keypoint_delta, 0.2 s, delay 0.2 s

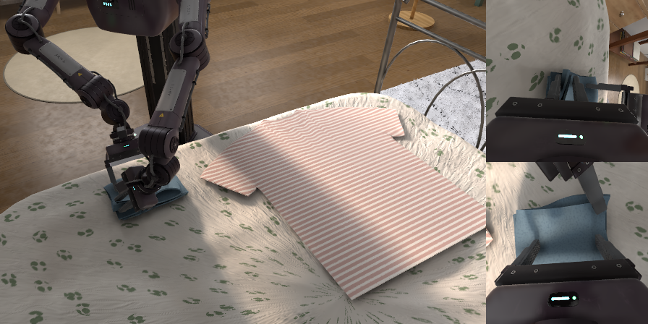R -308 845 909, 28 79 -55, -90 0 -44, 110. L -330 838 813, -65 74 15, -41 -51 75, 22. Camera 1451, 0 65 76, 100 0 0

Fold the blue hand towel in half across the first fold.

R500501500500500499500500499 L513452498514523474518510469
